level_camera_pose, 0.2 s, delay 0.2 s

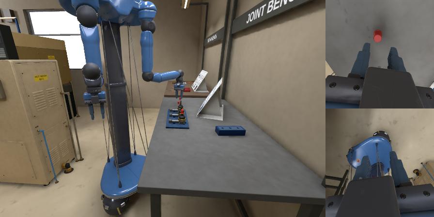R -328 276 710, 0 100 0, -94 0 -35, 38. L 159 352 1415, 0 100 -1, 91 -1 -41, 36. Base. Camera 424, 0 31 95, 100 0 0
R418569428500600500406500465038 L540588604500600499591499459036 B500500500

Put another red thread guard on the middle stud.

L540591606500600500594500466036
